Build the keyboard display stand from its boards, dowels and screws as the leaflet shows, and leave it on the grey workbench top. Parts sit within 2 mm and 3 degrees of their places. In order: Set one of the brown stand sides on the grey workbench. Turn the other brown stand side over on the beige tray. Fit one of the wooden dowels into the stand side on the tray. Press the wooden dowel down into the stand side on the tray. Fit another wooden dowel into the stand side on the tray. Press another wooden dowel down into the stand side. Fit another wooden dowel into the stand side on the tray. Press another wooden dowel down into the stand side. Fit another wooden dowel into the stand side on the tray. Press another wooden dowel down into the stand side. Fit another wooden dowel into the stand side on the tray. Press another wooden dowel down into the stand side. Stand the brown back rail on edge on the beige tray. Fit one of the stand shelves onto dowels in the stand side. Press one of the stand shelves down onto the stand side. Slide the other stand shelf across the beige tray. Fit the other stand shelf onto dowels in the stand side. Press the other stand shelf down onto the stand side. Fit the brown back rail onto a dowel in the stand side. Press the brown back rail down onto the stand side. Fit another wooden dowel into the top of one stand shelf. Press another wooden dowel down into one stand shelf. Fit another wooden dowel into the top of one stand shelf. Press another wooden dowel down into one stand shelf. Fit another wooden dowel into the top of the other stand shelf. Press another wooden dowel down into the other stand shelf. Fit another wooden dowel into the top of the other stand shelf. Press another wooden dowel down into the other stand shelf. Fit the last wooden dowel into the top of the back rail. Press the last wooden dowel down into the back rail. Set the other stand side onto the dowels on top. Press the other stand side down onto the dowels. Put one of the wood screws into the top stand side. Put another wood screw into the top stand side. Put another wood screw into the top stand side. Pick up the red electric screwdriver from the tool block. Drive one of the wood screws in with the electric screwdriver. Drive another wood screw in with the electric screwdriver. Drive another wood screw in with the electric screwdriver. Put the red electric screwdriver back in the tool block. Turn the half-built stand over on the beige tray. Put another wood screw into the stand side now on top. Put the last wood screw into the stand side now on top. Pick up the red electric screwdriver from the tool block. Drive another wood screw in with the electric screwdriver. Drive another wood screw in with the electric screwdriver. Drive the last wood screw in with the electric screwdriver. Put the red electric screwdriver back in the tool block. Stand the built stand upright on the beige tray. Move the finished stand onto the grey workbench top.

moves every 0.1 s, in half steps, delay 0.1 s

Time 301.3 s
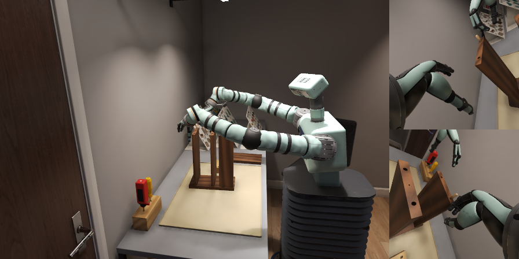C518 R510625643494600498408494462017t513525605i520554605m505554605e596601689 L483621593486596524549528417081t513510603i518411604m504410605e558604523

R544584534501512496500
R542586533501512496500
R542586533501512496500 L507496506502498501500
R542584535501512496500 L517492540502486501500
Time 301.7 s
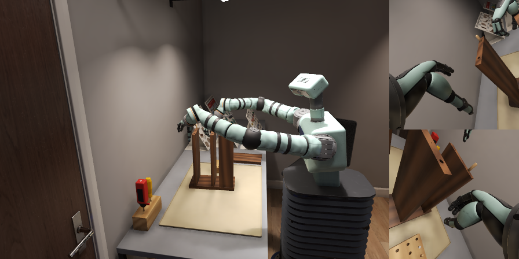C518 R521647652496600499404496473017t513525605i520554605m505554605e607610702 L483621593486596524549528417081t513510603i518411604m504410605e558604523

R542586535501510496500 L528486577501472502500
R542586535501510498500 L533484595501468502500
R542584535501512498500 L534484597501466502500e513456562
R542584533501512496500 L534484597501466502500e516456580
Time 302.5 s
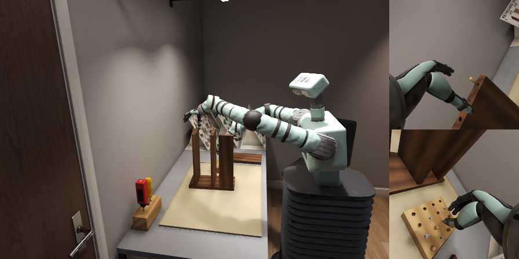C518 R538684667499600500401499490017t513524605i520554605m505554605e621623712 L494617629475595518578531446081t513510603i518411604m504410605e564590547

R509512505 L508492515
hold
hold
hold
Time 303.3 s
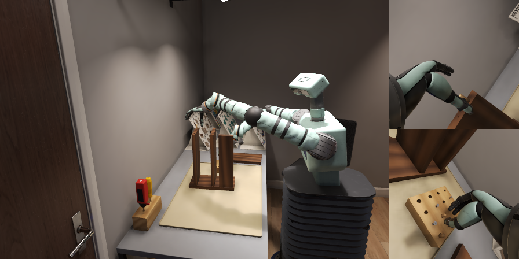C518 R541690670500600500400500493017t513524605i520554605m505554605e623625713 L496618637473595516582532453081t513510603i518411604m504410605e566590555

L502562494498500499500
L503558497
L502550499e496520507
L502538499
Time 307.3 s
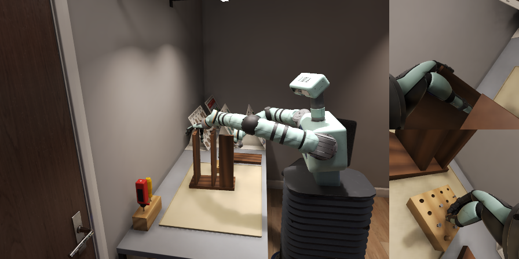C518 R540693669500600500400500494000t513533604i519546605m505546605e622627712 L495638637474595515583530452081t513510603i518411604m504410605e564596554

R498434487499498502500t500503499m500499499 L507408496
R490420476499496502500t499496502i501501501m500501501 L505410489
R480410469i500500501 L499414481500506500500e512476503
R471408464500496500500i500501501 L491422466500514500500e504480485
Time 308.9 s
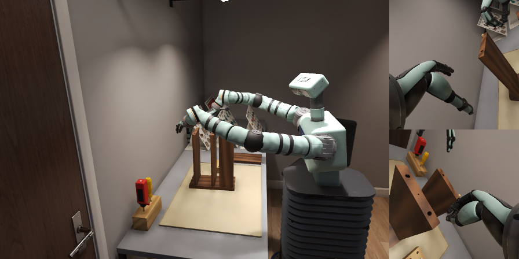C518 R511623634496600499402495483002t513532604i520547605m505547605e592597681 L481621582485596524549528417081t513510603i517411604m504410605e558605517

R449440437501496504500
R446456434498494506500
R445486432500492506500
R454512443500494506500
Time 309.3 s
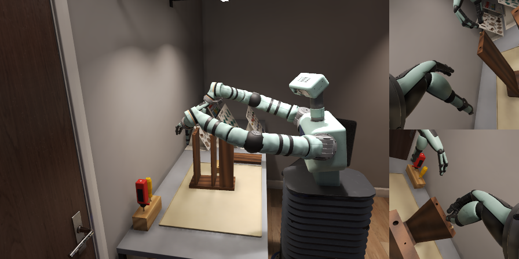C518 R499612619494600498402494479002t513532604i520547605m505547605e584593657 L481621582486596524548527417081t513510603i517411604m504410605e558605517

R477528471
R497532495
hold
hold
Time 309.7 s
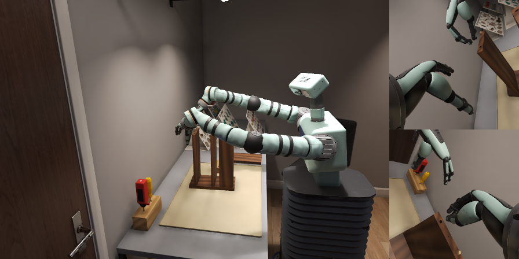C518 R494617612492600498403492477002t513532604i520547605m505547605e583596653 L481622582486596524548527417081t513510603i517411604m504410605e558605517

hold
hold
hold
R504500501
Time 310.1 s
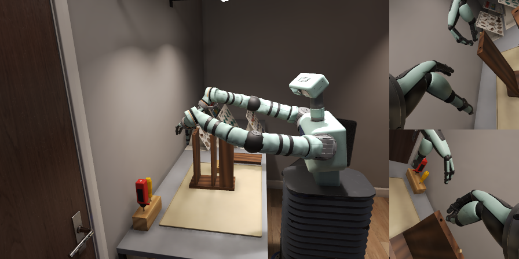C518 R494617613492600498403492477002t513532604i520547605m505547605e583596654 L481621582486596524548527417081t513510603i517411604m504410605e558605517

R507500504
R511498505 L505498504
hold
hold
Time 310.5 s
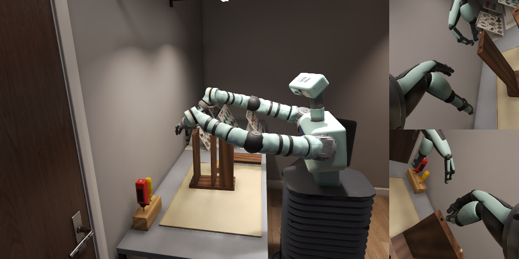C518 R495618613492600498403491477002t513532604i520547605m505547605e583597655 L481622582486596524548527417081t513510603i517411604m504410605e558605517

hold
R532500532496498505500t500499500i500501500m500501500
R560504565491498508500t500497500i500502500m500502500e536510629 L504496501
R568514582492498506500 Le502494507
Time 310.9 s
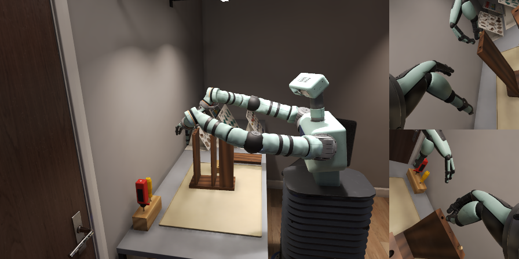C518 R497618615490599497403490477002t513532604i520547605m505547605e584597662 L481622582486596524548528417081t513510603i517411604m504410605e558605517

R564524581495500503500t500497500i500502500m500502500
R559534571i500502500m500502500
R550548566500500494500t500498500i500503500m500503500
R540558562503502490500
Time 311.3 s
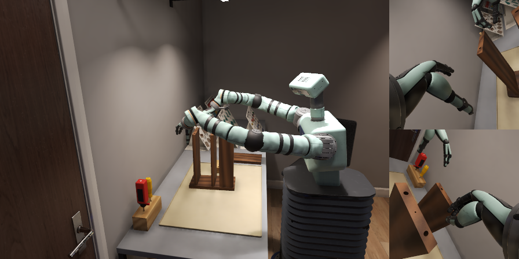C518 R512625634486599493404485477008t512529604i520549605m505549605e598602690 L481621583486596523548527417081t513510603i517411604m504410605e559604517

R537566559505504489500t500498500i500502500m500502500
R534570556505504489500
R531574551505504489500t500498500i500502500m500502500
R530578546506504487500
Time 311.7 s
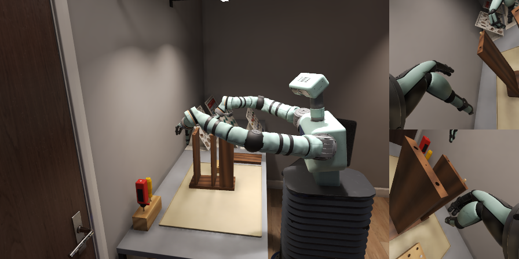C518 R519638646492600496403492479012t512527604i520552605m505552605e603606698 L481622583486596524548527417081t513510603i517411604m504410605e559604517

R530578542505504489500t501498500i500502500m500502500
R529578537505506491500
R531580536505506491500
R534582535504506493500
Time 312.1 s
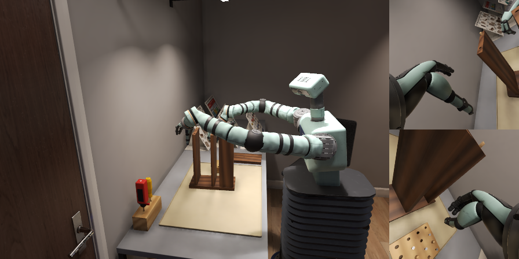C518 R525657656500600500402500483016t513525604i520554605m505554605e609613704 L481621583486596523548527417081t513510603i517411604m504410605e559604517

R536580535503508497500
R539580532500508500500
R543578531499508502500
R547576530499508504500
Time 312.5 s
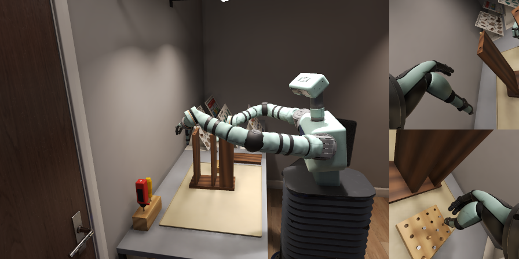C518 R533675664503600502401503488017t513525604i520554605m505554605e615620708 L481621583486596523548527417081t513510603i517411604m504410605e559604517

R546570528496508505500
R531542515
R512512503499502502500
hold
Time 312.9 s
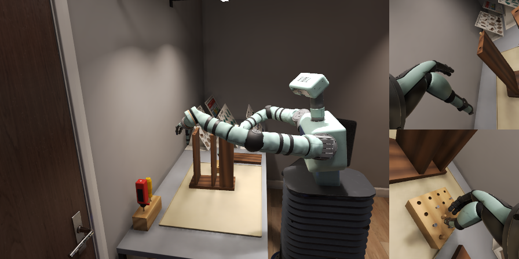C518 R541690669500600500400500493017t513525604i520554605m505554605e623626713 L481621583486596523548527417081t513510603i517411604m504410605e559604517

R501496498
hold
hold
hold
R501494498
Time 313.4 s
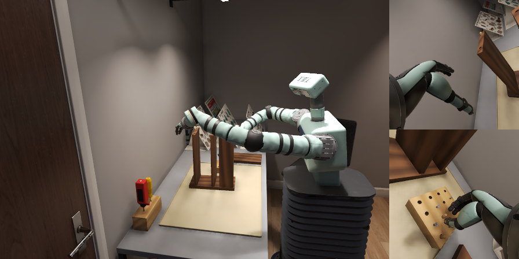C518 R541690669500600500400500494017t513525604i520554605m505554605e624626713 L481621583486596523548527417081t513510603i517411604m504410605e559604518

hold
hold
hold
R503512497e491504495
R503524497
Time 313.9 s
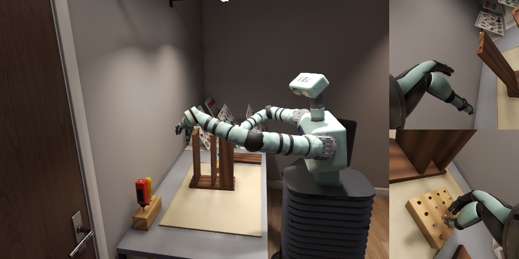C518 R541690669500600500400500494017t513525604i520554605m505554605e623626713 L481621583486596523549527417081t513510603i517411604m504410605e559604518

R503522497
R501516496
R502508499
hold
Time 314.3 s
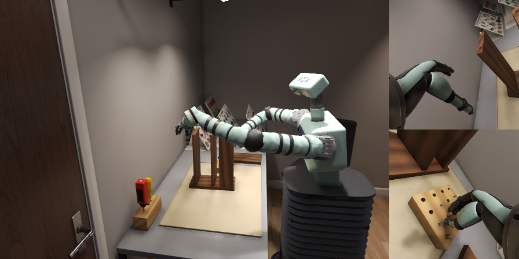C518 R541696669500600500400500494017t513525604i520554605m505554605e622629712 L481621583486596523548527417081t513510603i517411604m504410605e559604518

hold
hold
Rt500501500i500499500
Rt500505500i500495500m500495500
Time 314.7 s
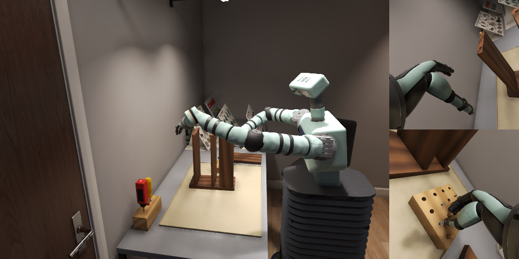C518 R541696669500600500400500494017t513525604i520554605m505554605e623629712 L481621583486596523548527417081t513510603i517411604m504410605e559604518

hold
Rt500505500i500494500m500495500
Rt500501500i500499500m500499500
Rt500505498i500497499m500498499
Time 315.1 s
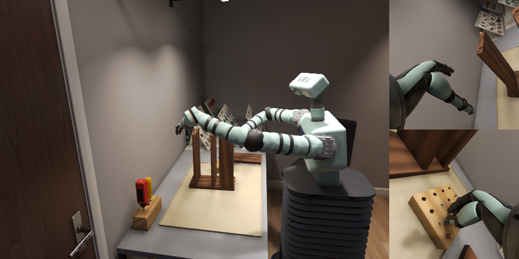C518 R541696669500600500400500494008t513529605i520549606m505549605e623629712 L481621583486596523548527417081t513510603i517411604m504410605e559604518

Rt500507498i500496499m500497499
R501496498
hold
Rm500497499
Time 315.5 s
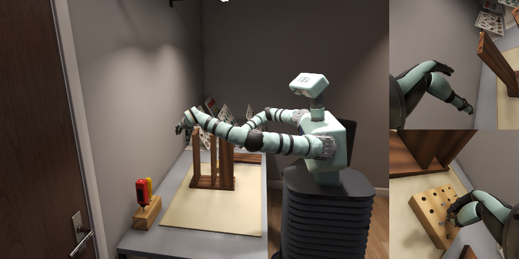C518 R541696669500600500400500494001t513533603i520546605m505548605e622629712 L481622583486596523548527417081t513510603i517411604m504410605e559604518

Rt500504499
hold
Ri499498499
R502494499m500497499
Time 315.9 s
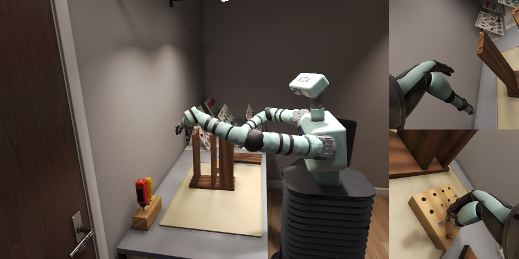C518 R541695669500600500400500494000t513534604i520545605m505547605e622629712 L481621583486596523548527417081t513510603i517411604m504410605e559604518

R502488499
R502480499
R502472499
R502468499
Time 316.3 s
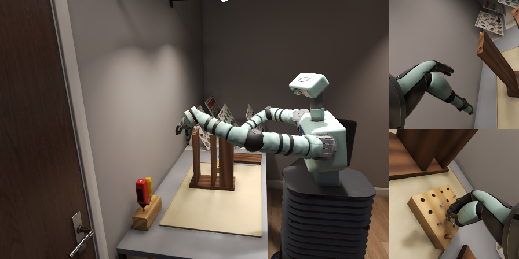C518 R541693669500600500400500494000t513533604i520545605m505547605e623627712 L481621583486596523548527417081t513510603i517411604m504410605e559604518

R501468498
R501480498
R502492499
hold
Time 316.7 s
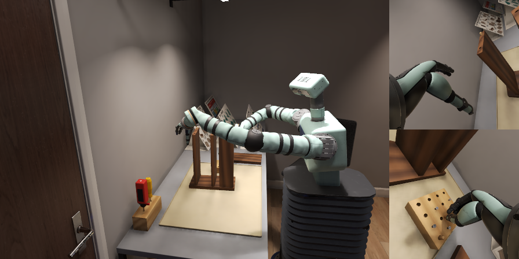C518 R541688669500600500400500494000t513533604i520545605m505547605e623624713 L481621583486596523548527417081t513510603i517411604m504410605e559604518

hold
R495460490500498500500
R487424480499494502500
R481410472499492502500
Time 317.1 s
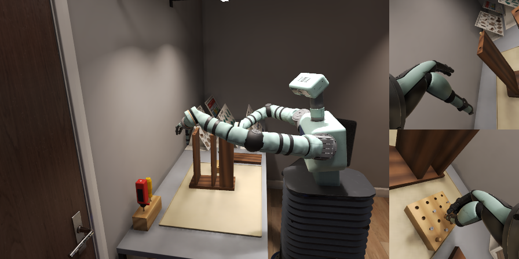C518 R540682668500600500400500492000t513533604i520545605m505547605e623623713 L481621583486596523548527417081t513510603i517411604m504410605e559604518

R475406466499492502500
R472408461499492502500
R469410458499492502500
R467410457499494502500
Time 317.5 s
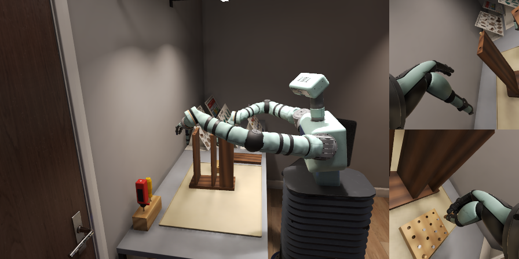C518 R533660659498600499401498485000t513533604i520545605m505547605e616613708 L481621583486596523549527417081t513510603i517411604m504410605e559604518

R465414455499494502500
R464416452499492502500
R463416450499492502500
R461420449499494504500
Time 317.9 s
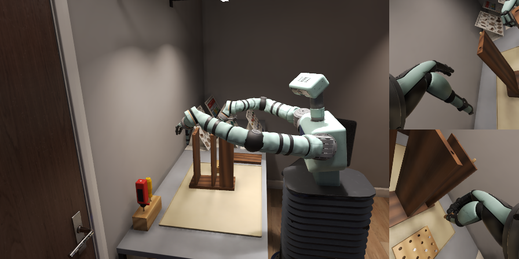C518 R525644650497600499402497481000t513533604i520545605m505547605e609608703 L481621583486596523549527417081t513510603i517411604m504410605e559604517

R459422447499494504500
R458424444499492502500
R456426444499492504500
R455430441501492504500
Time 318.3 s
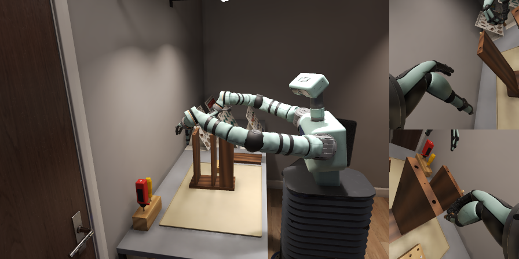C518 R514625636496600498403496474000t513533604i520545605m505547605e596600687 L481622583486596523549527417081t513510603i517411604m504410605e559604517

R453434439501492504500i500499500m500497498
R450440436499490504500
R448450435498490506500
R448478435500488506500
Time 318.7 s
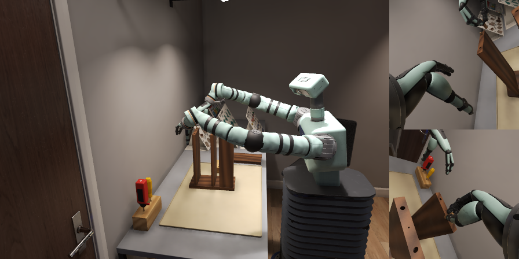C518 R502612622495600497406494467000t513533604i520545605m506547604e586595666 L481621582486596523549527417081t513510603i517411604m504410605e559604517

R451506438500486506500
R471524463500490506500
R492532491
R503520505
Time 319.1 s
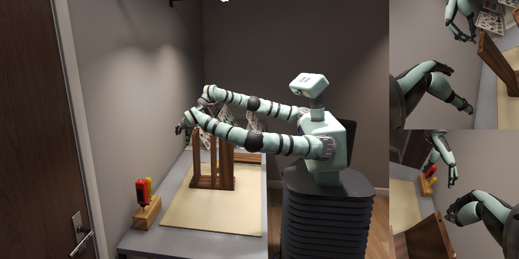C518 R495616612493600497409492460000t513533604i520545605m506547604e583596653 L481622582486596524549527417081t513510603i517411604m504410605e559604517

hold
hold
hold
R504500499
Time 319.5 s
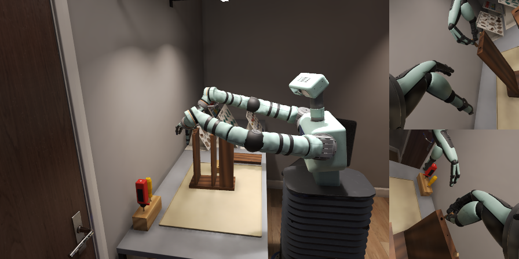C518 R495617613492600497409491460000t513533604i520545605m506547604e583598655 L481621582486596524548527417081t513510603i517411604m504410605e559604517

hold
hold
R508500502
R510504503
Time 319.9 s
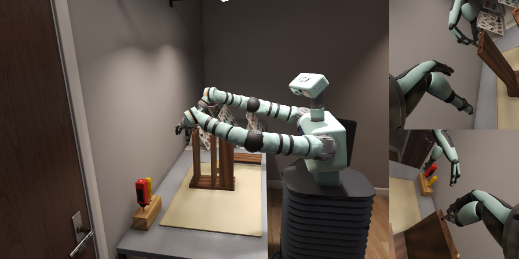C518 R495618613492600497409491460000t513533604i520545605m506547604e583599656 L481622582486596524548527417081t513510603i517411604m504410605e559604517

R510506503
hold
hold
hold
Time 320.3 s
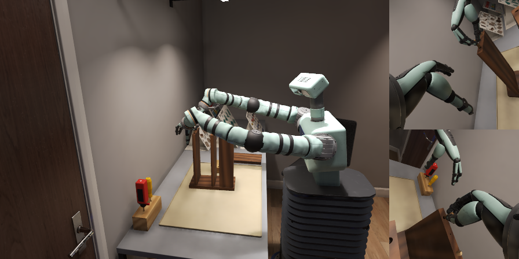C518 R496619613492600497409491460000t513533604i520545605m506547604e583599657 L481622582486596524549527417081t513510603i517411604m504410605e559604517

hold
hold
R508498502
hold
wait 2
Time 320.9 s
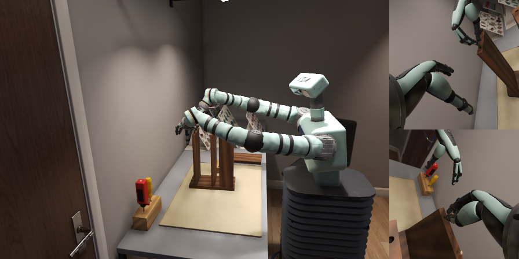C518 R496619613492600497409491460000t513533604i520545605m506547604e583599658 L481621582486596524548527417081t513510603i517411604m504410605e559604517

hold
R502496499
hold
hold
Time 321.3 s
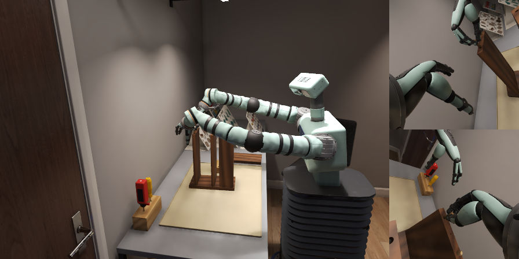C518 R496619613492600497409491460000t513533604i520545605m506547604e583599658 L481622582486596524548527417081t513510603i517411604m504410605e559604517

R504496501
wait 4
R506502502
R506506502e500498500
R503508503e499500498
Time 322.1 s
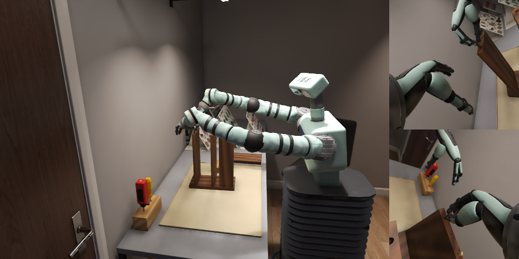C518 R496620613492600497409491460000t513533604i520545605m506547604e583599658 L481622582486596524548527417081t513510603i517411604m504410605e559604517

R504508501
Rm499498500
R504502501t500505498
Rt500504499i499498499m500498500
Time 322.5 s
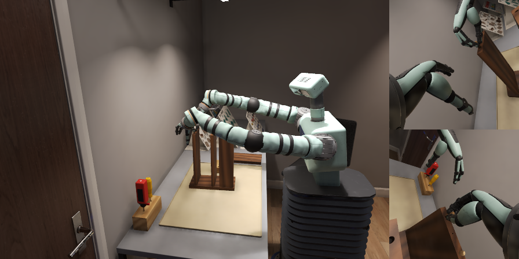C518 R496621613492600497409491460000t513534604i520545605m505547604e583599659 L481621582486596524548527417081t513510603i517411604m504410605e559604517

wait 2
Rt500502499i500499499m500499499
Rt500498500i500503500m500502500
Rt500492501i500507501m500506501
Rt500491501i500508501m500507501
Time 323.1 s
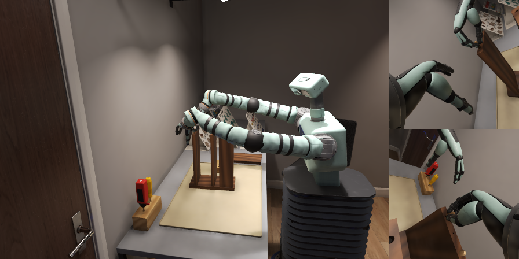C518 R496622613492600497409491460002t513533604i520547605m505547605e583599659 L481622582486596524548527417081t513510603i517411604m504410605e559604517

Ri500506500m500506500
Rm500503500
Ri500501500
hold
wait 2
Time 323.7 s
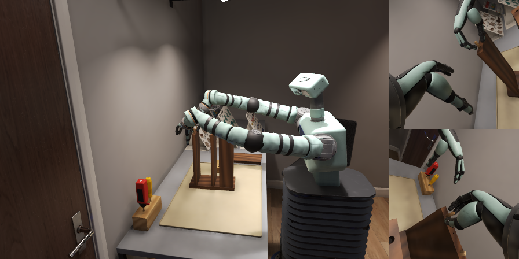C518 R496622613492600497409491460017t513525604i520554605m505554605e583600659 L481621582486596524548527417081t513510603i517411604m504410605e559604517

R504488501
R504470501
R514464510498502499500
R530472527498502501500
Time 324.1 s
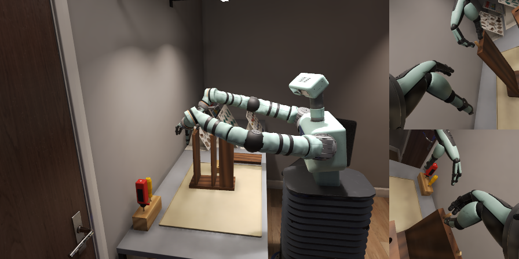C518 R496617614492600496408491461017t513525604i520554605m505554605e584597658 L481622582486596524548527417081t513510603i517411604m504410605e559604517

R544492550497504503500
R555514568495506503500
R558534573496508501500
R550550571498508499500
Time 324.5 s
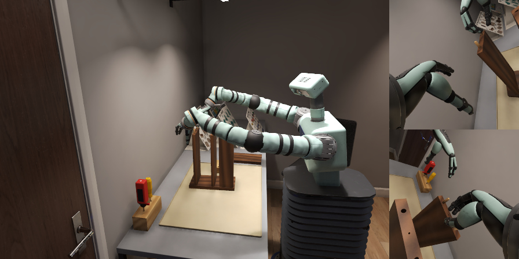C518 R505619625489599494407488464017t513525604i520554605m505554605e588598674 L481621582486596524548527417081t513510603i517411604m504410605e559604517

R544562565500506500500
R538570557501506498500
R531574553501506498500
R527578551501506498500
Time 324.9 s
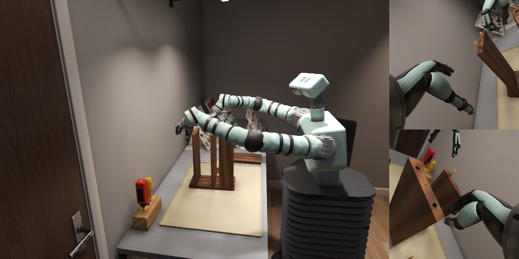C518 R514633638489599495406487470017t513525604i520554605m505554605e598605691 L481621583486596524548527417081t513510603i517411604m504410605e559604517

R523580548501506496500e526534533 L508494515500492500500
R522582546502508494500e522530525 L518490539502480501500
R520584545501508496500e522534523 L524488555501472502500
R520582545503508497500 L525488559501468502500
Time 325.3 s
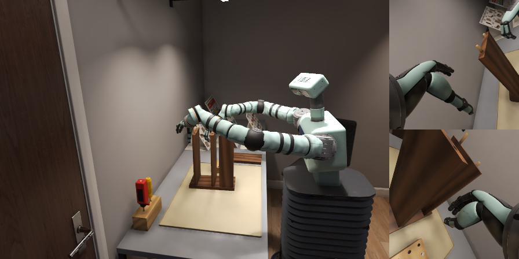C518 R519654650491599496404490475017t513525604i520554605m505554605e606615702 L483620590483596522559528424081t513510603i517411604m504410605e560600517

R518582545504508495500 L524486561501468502500
R516584544502510494500 L524486561501470502500
R518582547502512494500 L525488559503470503500
R520578547502512494500 L525488559503468503500
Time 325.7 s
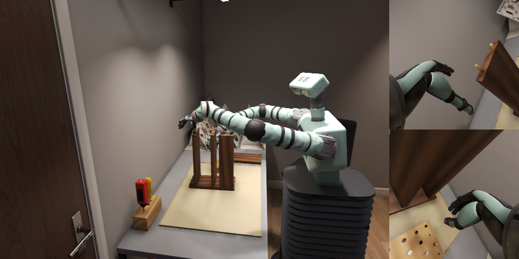C518 R522671660494600498402494482017t513525604i520554605m505554605e609621704 L487618602477596519573530438081t513510603i517411604m504410605e561594521

R521576550502514494500 L523486559502468501500
R522574552502516492500 L524484561502468501500
R519554541502514494500 L520488545501476502500
R510522517 L511494520
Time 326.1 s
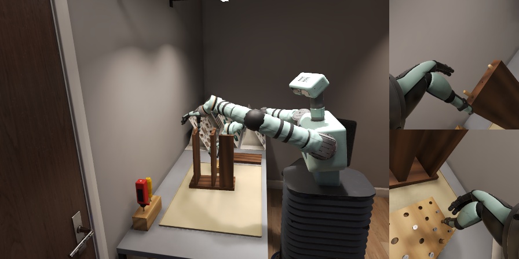C518 R526689671499600499400499492017t513525604i520554605m505554605e614628707 L492616615472595514585531458081t513510603i517411604m504410605e563587534

R504502501
hold
R501496496
hold
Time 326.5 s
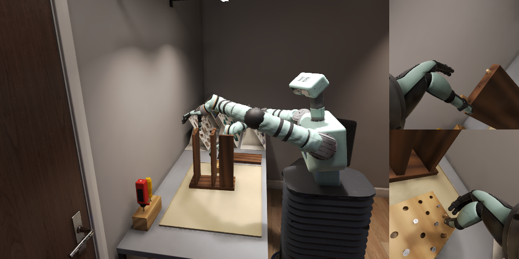C518 R527690672500600500400500494017t513525604i520554605m505554605e615629708 L492616616471595513586532460081t513510603i517411604m504410605e564586537

hold
R501496498
R499496496
R499496496
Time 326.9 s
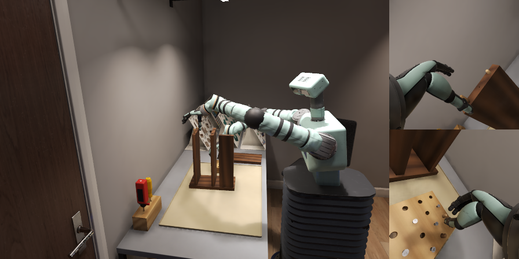C518 R527690673500600500400500494017t513525604i520554605m505554605e615629708 L492616617471595513586532460081t513510603i517411604m504410605e564586537

hold
hold
R502496499 L503524497
L503554497501498498500e492520500
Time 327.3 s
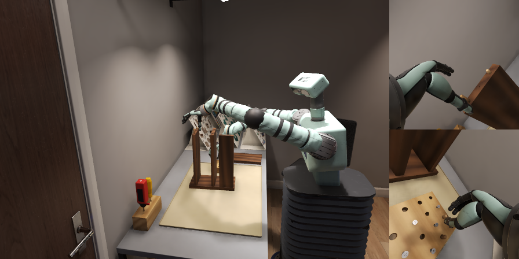C518 R527690672500600500400500494017t513525604i520554605m505554605e615629707 L492617617471595513586532460081t513510603i517411604m504410605e564586537

L502564494e492520500
L502560494
L504556495
L503550497
